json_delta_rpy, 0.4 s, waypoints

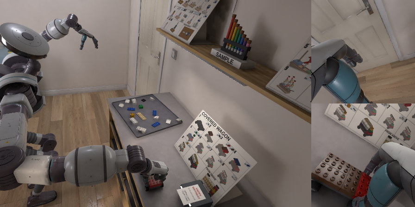R 620 -819 52, 1 0 -100, 99 -15 1, 37, tips 22 19 153, 22 96 154, 9 56 78. L 599 482 329, 0 0 -100, -98 -18 0, 119, tips 21 14 152, 30 -130 154, 6 -130 154. Camera 269 -1279 866, 46 71 -53, 87 -47 11

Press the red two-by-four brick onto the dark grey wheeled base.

{"right": {"position": {"x": -0.9, "y": -1.6, "z": -0.7}, "rotation": {"roll": 0.0, "pitch": 0.3, "yaw": 0.0}, "grip": 0.18, "thumb": {"thumb_x": 2.2, "thumb_y": 29.6, "thumb_z": -5.7}, "index": {"index_x": 4.0, "index_y": -28.3, "index_z": -5.6}, "middle": {"middle_x": 0.0, "middle_y": 0.0, "middle_z": -0.1}}, "left": {"position": {"x": 0.9, "y": -1.1, "z": 0.0}}}
